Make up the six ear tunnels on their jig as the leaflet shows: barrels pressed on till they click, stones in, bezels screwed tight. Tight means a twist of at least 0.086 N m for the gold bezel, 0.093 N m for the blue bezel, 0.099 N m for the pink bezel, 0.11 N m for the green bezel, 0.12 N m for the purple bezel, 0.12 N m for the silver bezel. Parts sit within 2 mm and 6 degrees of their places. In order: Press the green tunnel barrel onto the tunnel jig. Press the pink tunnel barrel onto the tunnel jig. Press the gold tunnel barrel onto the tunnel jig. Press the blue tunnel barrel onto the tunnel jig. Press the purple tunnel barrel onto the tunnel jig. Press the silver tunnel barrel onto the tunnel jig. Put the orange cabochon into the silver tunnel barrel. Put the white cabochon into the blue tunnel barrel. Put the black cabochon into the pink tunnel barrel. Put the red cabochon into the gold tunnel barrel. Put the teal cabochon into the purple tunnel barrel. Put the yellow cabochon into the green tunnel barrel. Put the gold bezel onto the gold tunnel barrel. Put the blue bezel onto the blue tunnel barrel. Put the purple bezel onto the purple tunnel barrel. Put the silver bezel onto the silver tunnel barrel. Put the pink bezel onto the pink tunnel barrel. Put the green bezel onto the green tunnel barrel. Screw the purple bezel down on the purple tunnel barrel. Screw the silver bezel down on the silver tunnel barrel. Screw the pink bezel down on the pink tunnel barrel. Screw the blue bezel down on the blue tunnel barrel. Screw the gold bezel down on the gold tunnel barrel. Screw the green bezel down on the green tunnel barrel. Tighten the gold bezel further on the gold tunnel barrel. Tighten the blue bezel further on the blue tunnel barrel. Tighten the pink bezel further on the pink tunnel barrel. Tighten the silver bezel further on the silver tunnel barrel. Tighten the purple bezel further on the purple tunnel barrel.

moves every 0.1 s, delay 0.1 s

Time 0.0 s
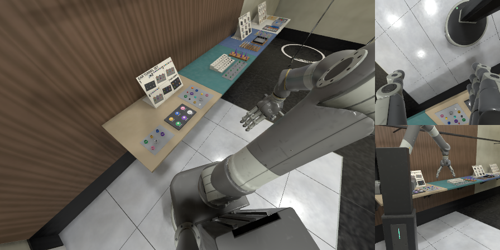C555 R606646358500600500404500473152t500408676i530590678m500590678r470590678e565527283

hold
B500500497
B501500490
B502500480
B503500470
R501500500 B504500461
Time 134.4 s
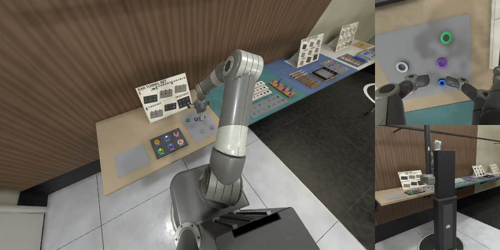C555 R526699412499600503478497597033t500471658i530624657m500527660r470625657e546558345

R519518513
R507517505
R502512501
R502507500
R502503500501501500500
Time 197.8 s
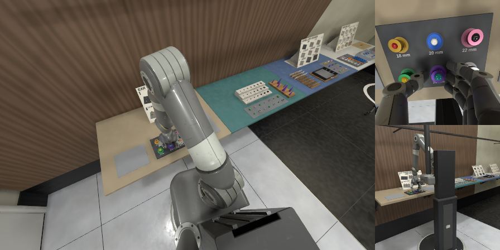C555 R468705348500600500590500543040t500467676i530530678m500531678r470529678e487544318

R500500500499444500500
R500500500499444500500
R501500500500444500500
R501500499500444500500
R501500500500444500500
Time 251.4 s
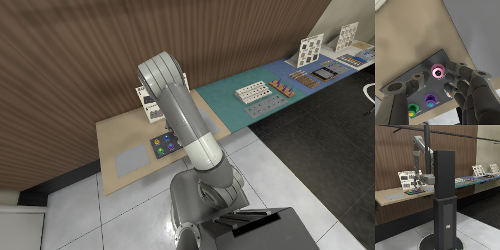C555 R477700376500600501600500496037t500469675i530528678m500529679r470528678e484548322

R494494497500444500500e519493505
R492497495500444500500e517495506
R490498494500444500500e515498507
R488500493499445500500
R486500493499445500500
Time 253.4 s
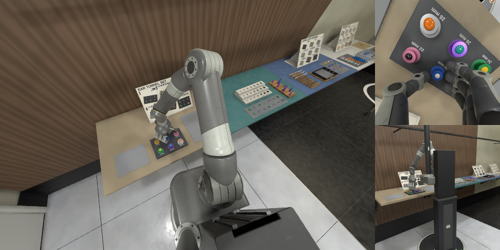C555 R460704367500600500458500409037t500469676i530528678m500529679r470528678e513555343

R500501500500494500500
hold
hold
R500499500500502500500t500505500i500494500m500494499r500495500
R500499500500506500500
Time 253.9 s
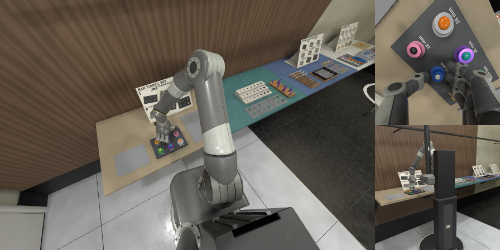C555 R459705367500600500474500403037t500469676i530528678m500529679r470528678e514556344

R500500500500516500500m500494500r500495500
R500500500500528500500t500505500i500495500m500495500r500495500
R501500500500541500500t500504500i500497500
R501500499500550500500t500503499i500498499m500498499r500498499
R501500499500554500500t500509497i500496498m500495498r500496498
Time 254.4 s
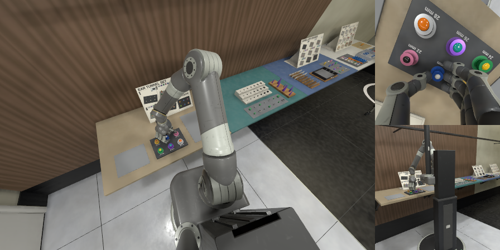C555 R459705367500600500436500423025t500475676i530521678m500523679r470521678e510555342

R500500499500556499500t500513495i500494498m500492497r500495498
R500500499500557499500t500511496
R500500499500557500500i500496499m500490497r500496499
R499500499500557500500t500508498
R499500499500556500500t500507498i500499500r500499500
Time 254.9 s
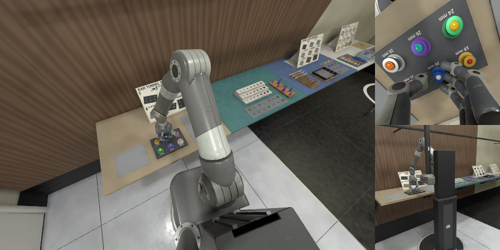C555 R460705366500600500402500521022t500478674i530515676m500524678r470516676e500551335

R499500499500556500500t500506498
R500500499500556500500i500501501m500491498r500501501
R500500499500557500500t500505499m500493499
R499500499500557500500t500504499r500501501
R499500500500556500500t500503499i500501500m500493498r500501500
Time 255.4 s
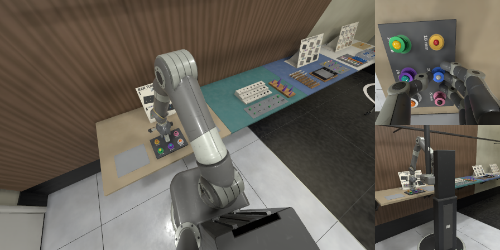C555 R459705366500600500475500597023t500478675i530515677m500524679r470516677e490550328

R500500500500556500500t500502499i500502500r500502500
R500500500500556500500t500501500m500494498e484502488
R500500500500556499500t500501500
R500500499500557500500t500502499m500492498
R499500499500557500500t500503499
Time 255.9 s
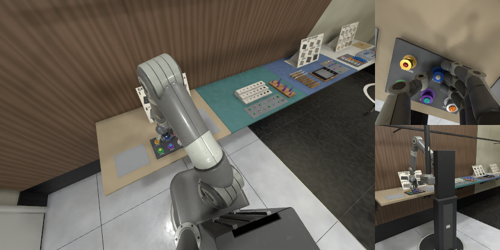C555 R459705366500600500575500566024t500477675i530517677m500524679r470518677e480550321

R500501500500556500500t500504499i500499500r500499500
R500501500500556500500
R499500499500557500500
R499500499500555500500m500494498e481508485
R500501500500546500500t500501499m500498499
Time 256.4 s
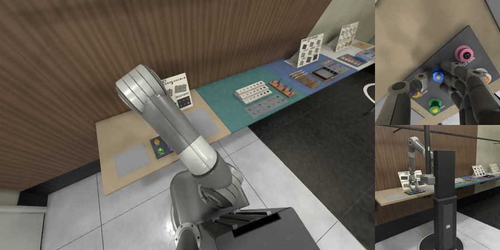C555 R459705367500600500592500462023t500477675i530516677m500524679r470517677e469553312

R500500500500533500500t500499500i500501500m500501500r500501500
R500500499500507500500t500498500i500503500m500502500r500503500
R501500499500480500500t500497500i500504500m500503500r500504500
R502499500500460500500t500495500i500505500m500504500r500505500
R501499500500448500500t500495500i500508501m500502500r500507501
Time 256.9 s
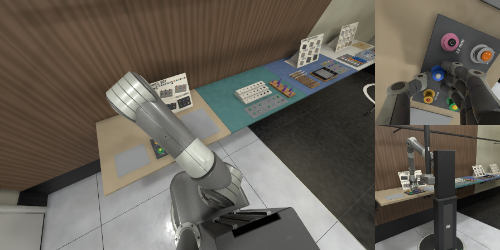C555 R459705366500600500574501432027t500475676i530518677m500526679r470519677e466555310

R500500500500443500500t500496500i500507501r500506501
R500500500500443500500t500498500r500505501
R500499500500443500500i500503500
R500499500500443500500i500502500
R501500499500443500500
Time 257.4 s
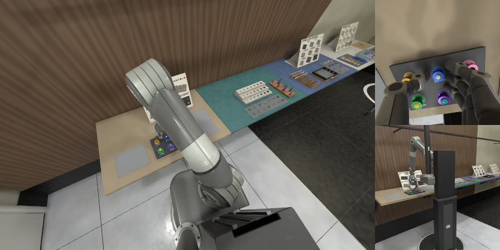C555 R459705366500600500595500532034t500471676i530526678m500528679r470526678e476551318

R501500500500443500500
R501500500500444500500
R500500500500444500500
R500500500499443500500
R501500500499443500500
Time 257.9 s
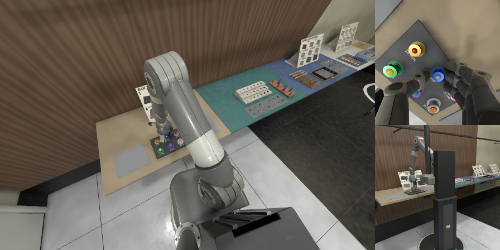C555 R459705366500600501512499599034t500470676i530527678m500528679r470527678e486550325

R501500500500443500500
R501500500500443500500
R500500500500444500500
R500500500500444500500
R501500500499443500500
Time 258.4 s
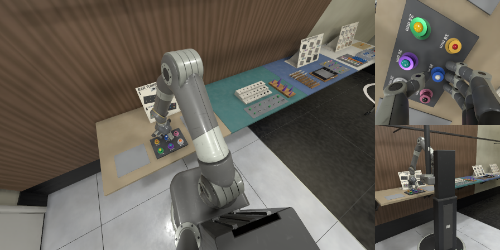C555 R459705366500600501416500555034t500470676i530527678m500528679r470527678e497550332

R501500500499443500500
R500500501500443500500
R499500501500444500500
R500500500500444500500
R500500500500446500500t500502500i500498500m500496499r500498500
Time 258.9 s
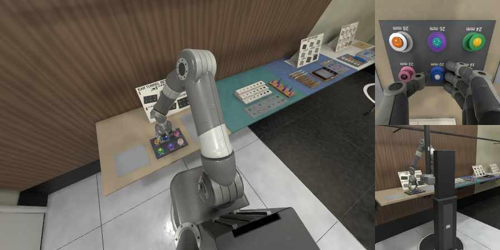C555 R459705366500600500414500449034t500470676i530527678m500528679r470527678e507553339

R500500500500454500500t500504500i500496500m500493499r500495500
R500500500500465500500
R500501500500490500500t500504500i500496500m500495500r500495500
R501500501500518500500t500504500i500496500m500501500e498499499
R501500501500538500500t500505498i500498499m500497499r500498499
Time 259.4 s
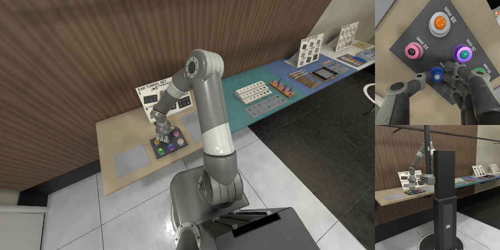C555 R459705366500600500467500406025t500474676i530524678m500522678r470522678e512556343

R500501500500549500500t500512496i500495498m500492497r500495498
R500500499500554500500t500515494i500494498m500488496r500493497
R500500499500555500500t500513495
R500500499500555500500t500513496i500496499m500488497r500495499
R500500499500556500500t500511496r500498500
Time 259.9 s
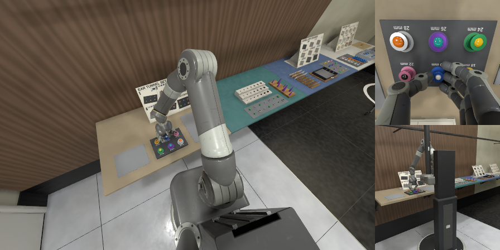C555 R460705367500600500405500468022t500478674i530517676m500523678r470515675e506553339

R499499498500557500500t500510497i500499500
R499500498500557500500t500508497
R499500499500557500500t500507498i500501501m500488497r500501501
R499500499500557500500t500506498i500502501m500490497r500502501
R499500499500557500500t500505499
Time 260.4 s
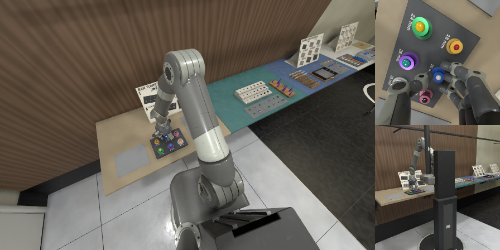C555 R460705366500600500429500570022t500479674i530515676m500524679r470514676e496550332

R500500500500557499500t500504499m500491498r500502501
R500500500500557499500i500502500
R500500499500557500500t500503499
R500501499500557500500r500502500
R500501500500557500500t500502499m500492497
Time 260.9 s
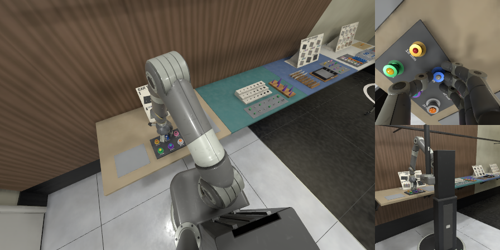C555 R459705366500600500532500595023t500478675i530518676m500524679r470516677e485550325

R499500500500557500500m500491497
R499500499500557500500t500503499i500501501m500490497
R500500499500557500500t500505499i500500501r500499500e482504487
R500500500500557500500t500506498i500499500m500489497
R499501500500557500500
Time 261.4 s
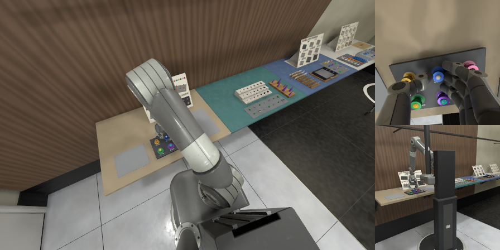C555 R459705366500600500599500512023t500477675i530519677m500524679r470517677e475552317

R499500500500557500500t500506498m500490497r500499500
R499500499500549500500t500503499m500495499
R500500499500539500500t500499500i500501500m500500499r500501500
R500500500500524500500t500498500i500503501m500501500r500503500
R500501500500509500500t500497500i500504501m500503500r500504500
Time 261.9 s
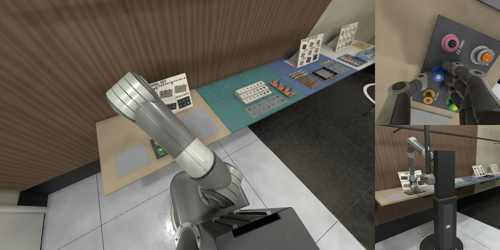C555 R459705367499600500565500424024t500477675i530518677m500524679r470516677e464556309

Rt500496500i500505500m500504500r500505500
Rt500495500i500506500r500507500
Ri500505500m500502499r500507501
R501499500500493500500i500504501
R502499500500481500500m500499500r500503501
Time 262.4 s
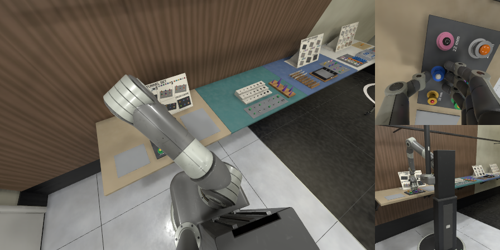C555 R459705367499600500559500419033t500472675i530525677m500528678r470524677e463557308

R502499500500467500500
R501500500500453499500i500501500
R500500499500445500500r500501500
R500499499500443500500
R501499500500443500500e523493517
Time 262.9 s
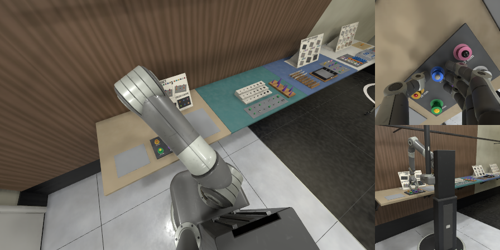C555 R459705366500600500597500477033t500471675i530527678m500527678r470527678e471553314

R500500500500443500500
R500500500499444500500
R500500499499443500500
R501500500500443501500
R501500500500444501500
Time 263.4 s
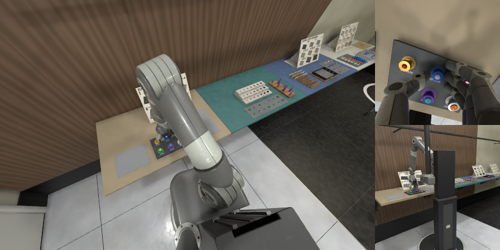C555 R459705366500600500563500578033t500471675i530527678m500527678r470527678e482550322

R501499500500444500500
R500500500500443500500
R500500500500443500500
R501500500500444500500
R501500500500444500500
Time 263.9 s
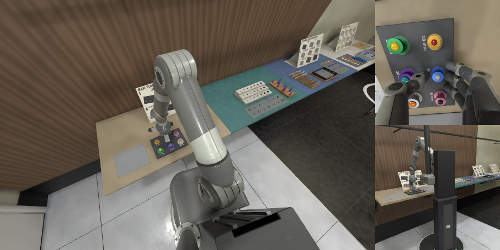C555 R459705366500600500458500591033t500471675i530527678m500527678r470527678e492550330

R501500500500443500500
R501500500500444500500
R500500500500444500500
R500500501500443500500
R500500501500443499500
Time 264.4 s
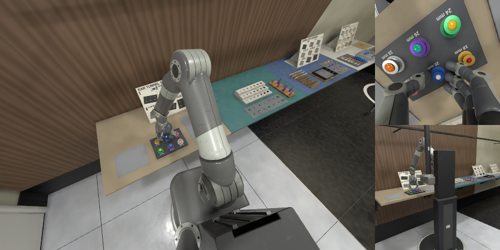C555 R460705366499600500400499502033t500471675i530527678m500527678r470527678e502552336

R500500501500444500500
R500500500500445500500
R500500500500450500500t500504500i500496500m500494499r500496500
R500500500500459500500
R500501500500476500500i500496500r500496500
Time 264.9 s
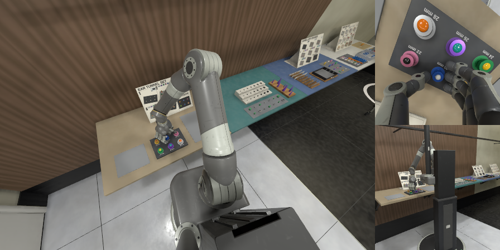C555 R460705367500600500450500413032t500471675i530527678m500526678r470527678e512555343

R500501500500504500500t500504500i500496500m500501500r500496500
R501500501500529500500i500496500m500501500r500496500
R501500501500544500500t500505498i500498499m500497499r500498499
R500500500500552500500t500512496i500495498m500491498r500495498
R500500499500555500500t500516493i500493497m500488496r500493497
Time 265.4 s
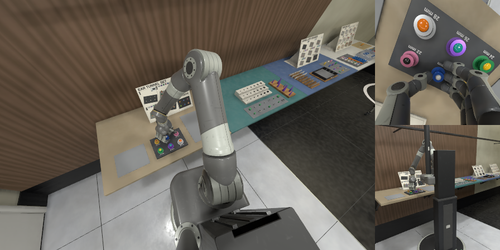C555 R460705367500600500435500424026t500476675i530521678m500525678r470521678e510555342

R500500499500555500500t500514495m500489497r500495498
R500500499500556500500i500495499m500487497r500496499
R499499499500556500500t500511497i500498500
R499499499500557500500t500509497
R499500499500557500500i500501501r500500501
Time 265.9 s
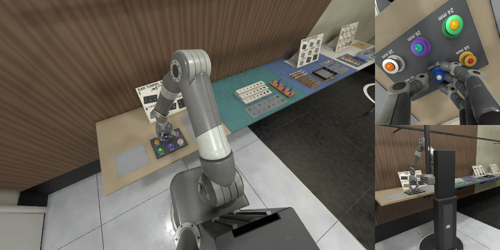C555 R460705366500600500403500522022t500480674i530514675m500525679r470514675e501551335

R499500499500557500500t500507498m500489497r500501501
R499500500500557500500t500505498i500502501m500490497r500502501
R500500500500557500500t500504499i500502501r500502501e485500490
R500500501500557500500t500503499i500503501m500491498r500503501
R500500500499557500500
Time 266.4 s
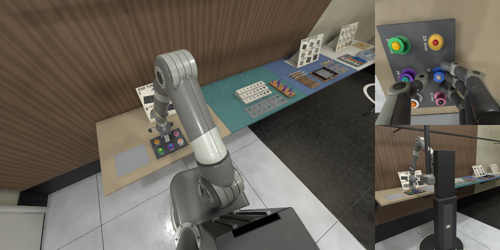C555 R460705366500600500477500597022t500479674i530515676m500525679r470515676e491550329

R500500500499557500500t500503499
R500501500500557499500t500503499i500502500
R500501500500557499500r500501500
R500500500500557499500m500493498
R500500500500556500500t500505499i500499500m500492498
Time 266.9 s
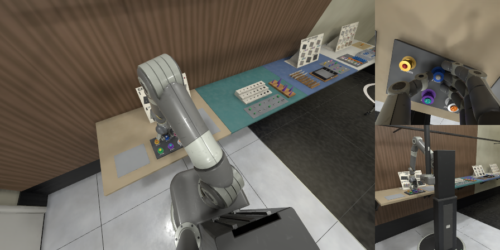C555 R459705366500600500578500563023t500478675i530518677m500524679r470518677e480551322

R500501500501557500500
R501501500500557499500t500506498r500499500
R500500500500556499500
R500501500500554499500t500504499m500495499
R500500500500545500500t500501500m500498500r500501500
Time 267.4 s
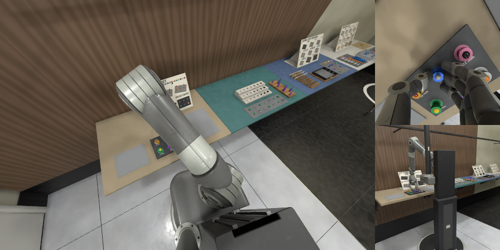C555 R459705367500600499591500458023t500478675i530517677m500524679r470518677e469554313

R500500499501529500500t500499500i500501500m500501500r500502500
R501500499500502500500t500497500i500503500m500502500r500503500
R501500499500476500500t500496500i500505500m500503499r500504500e511494509
R501500500500457500500t500496499i500506500m500505499r500506500
R501499500500446500500t500495500i500506501m500503500r500506501
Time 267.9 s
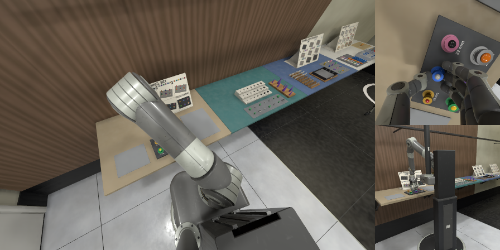C555 R459705367500600500575500434028t500475676i530520677m500526679r470520677e466555310

R500499500500443500500i500505501m500501500r500505501
R500500500500443500500t500498501i500504501
R500500500500444501500r500502501
R500499500500444501500
R501499499500443500500
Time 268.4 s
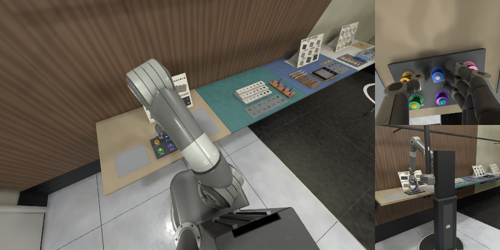C555 R459705366500600500593500536035t500470676i530526678m500528679r470526678e477551319

R501500499499443500500
R500500500499444500500
R501500501500444500500e522499516
R501500500500443500500
R501500500500444501500
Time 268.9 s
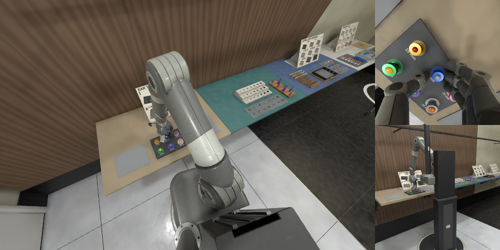C555 R460705366500600500509500600035t500470676i530527678m500528679r470527678e488550327

R500500500499444500500
R500500500500444500500
R500500500500444500500
R501500500500443500500
R501500501500443500500
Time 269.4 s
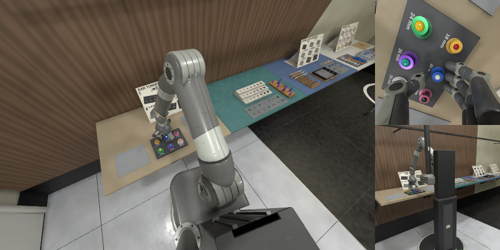C555 R460705366500600500415500553035t500470676i530527678m500528679r470527678e498551334

R501500500499444500500
R500500500499444500500
R500500501500444500500
R500500500500445500500
R499500500500446500500
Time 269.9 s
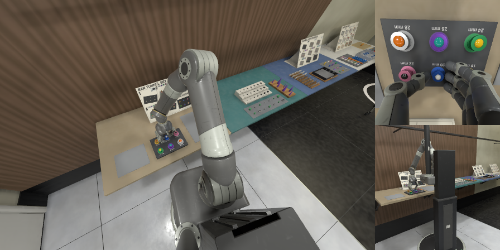C555 R460705367500600500415500447035t500470676i530527678m500528679r470527678e508554341

R499500501500447500500
R500501500500449500500e518510511
R500500500500456500500
R500500500500465500500
R499500500500479501500
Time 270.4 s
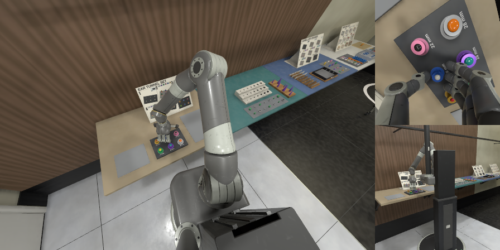C555 R460705367500600500497500400035t500470676i530527678m500528679r470527678e517559346

R500500500
hold
hold
Rt500503500i500498501m500496500r500497500
R499501499500502500500t500506500i500495501m500494500r500494500
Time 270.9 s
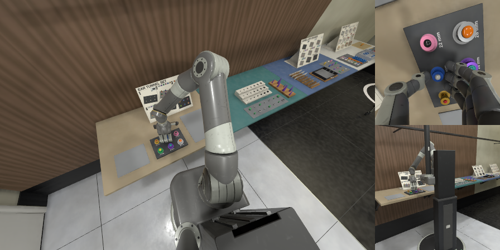C555 R459705367500600500516500401035t500470676i530527678m500528679r470527678e519559347

R499501499500504500500i500495500m500494500
R500500500500506500500t500502500i500498500m500498500r500499500
R500500500500516500500t500505498i500497499m500496499r500497499
R500500500500528500500t500510496i500495498m500494498r500495498
R501500500500540499500t500513496i500493498m500492498r500494498e481490489
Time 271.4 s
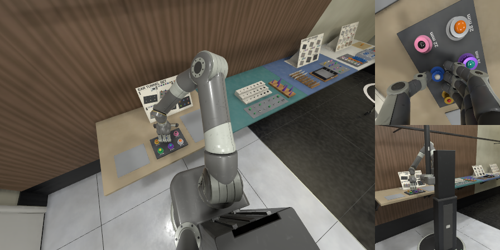C555 R459705367499600500496500400025t500475676i530522678m500523679r470522678e517559346

R501500500500548499500t500511496m500493497
R501500499500552500500m500492497r500497499
R501500498500554500500t500508498r500499500
R501500498500556500500t500507498
R499499498500557500500m500491498
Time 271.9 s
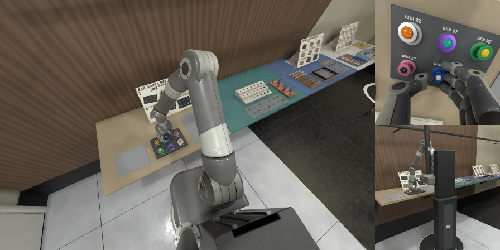C555 R460706367500600500415500447023t500478675i530516677m500524678r470516676e508554341

R499500498500557500500t500506498i500501500
R499500498500557500500t500505498m500492498r500501500
R499500498500557500500
R500500499500557500500t500505499m500493498
R500500499500557500500
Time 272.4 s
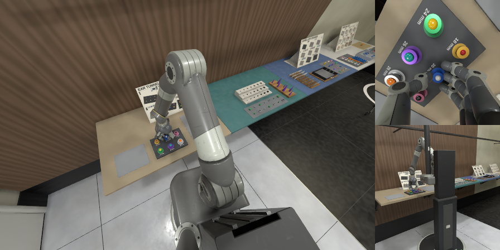C555 R459706366500600500415500553023t500478675i530517677m500524679r470517676e498551334

R500500499500557500500m500492498
R500500500500558500500
R500500500500558500500t500504499i500501501m500493499
R500500499499557500500t500503499r500501501
R500500499499557500500m500494498
